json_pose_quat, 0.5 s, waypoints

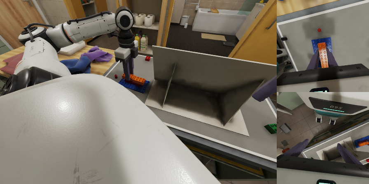R 304 -32 317, 0 0 -100, 1 100 0, 128. L 326 440 61, 1 0 -100, 87 50 1, 30. Base. Head 54 49. Camera 115 64 415, 38 54 -75, 81 -58 0
{"right": {"position": [0.304, -0.032, 0.317], "rotation": [0.000, -0.003, -1.000, -0.002], "gripper": 0.128}, "left": {"position": [0.326, 0.440, 0.061], "rotation": [0.003, 0.501, 0.865, 0.002], "gripper": 0.030}, "base": [0.000, 0.000, 0.000], "head": [0.951, 0.851]}

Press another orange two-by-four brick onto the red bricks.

{"right": {"position": [0.303, -0.032, 0.317]}, "left": {"position": [0.325, 0.440, 0.051], "rotation": [0.002, 0.501, 0.865, 0.001], "gripper": 0.000}, "head": [0.948, 0.851]}
